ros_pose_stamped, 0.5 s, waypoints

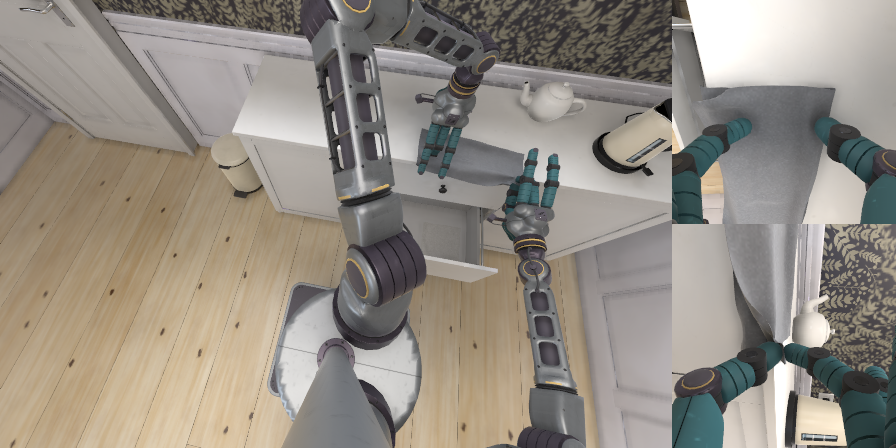R 508 676 882, 0 99 -15, 0 15 99, 0, tips 0 -17 230, 37 142 224, 0 11 231, -37 124 232. L 198 810 890, -1 2 -100, 3 100 2, 80, tips 0 55 232, 37 -162 209, 0 -54 235, -37 -164 206. Camera -37 62 1735, -7 36 -93, 98 19 0
right_pose: {position: {x: 0.5080, y: 0.6760, z: 0.8820}, orientation: {x: 0.001, y: 0.758, z: 0.652, w: 0.000}}
right_gripper: {position: 0.0000}
right_thumb: {thumb_x: 0.0000, thumb_y: -0.0168, thumb_z: 0.2295}
right_index: {index_x: 0.0368, index_y: 0.1420, index_z: 0.2243}
right_middle: {middle_x: 0.0000, middle_y: 0.0105, middle_z: 0.2308}
right_ring: {ring_x: -0.0368, ring_y: 0.1244, ring_z: 0.2324}
left_pose: {position: {x: 0.1982, y: 0.8103, z: 0.8900}, orientation: {x: -0.015, y: -1.000, z: -0.009, w: 0.003}}
left_gripper: {position: 0.0803}
left_thumb: {thumb_x: 0.0000, thumb_y: 0.0545, thumb_z: 0.2321}
left_index: {index_x: 0.0368, index_y: -0.1620, index_z: 0.2087}
left_middle: {middle_x: 0.0000, middle_y: -0.0541, middle_z: 0.2346}
left_ring: {ring_x: -0.0368, ring_y: -0.1645, ring_z: 0.2065}

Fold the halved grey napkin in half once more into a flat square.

right_pose: {position: {x: 0.5080, y: 0.6761, z: 0.8818}, orientation: {x: 0.001, y: 0.758, z: 0.652, w: 0.001}}
right_thumb: {thumb_x: 0.0000, thumb_y: -0.0101, thumb_z: 0.2267}
right_index: {index_x: 0.0369, index_y: 0.1423, index_z: 0.2239}
right_middle: {middle_x: 0.0000, middle_y: 0.0012, middle_z: 0.2269}
right_ring: {ring_x: -0.0369, ring_y: 0.1247, ring_z: 0.2320}
left_pose: {position: {x: 0.1902, y: 0.7789, z: 0.8862}, orientation: {x: -0.009, y: -1.000, z: -0.012, w: 0.005}}
left_gripper: {position: 0.0844}
left_thumb: {thumb_x: 0.0000, thumb_y: 0.0547, thumb_z: 0.2321}
left_index: {index_x: 0.0369, index_y: -0.1647, index_z: 0.2067}
left_middle: {middle_x: 0.0000, middle_y: -0.0574, middle_z: 0.2358}
left_ring: {ring_x: -0.0369, ring_y: -0.1640, ring_z: 0.2072}
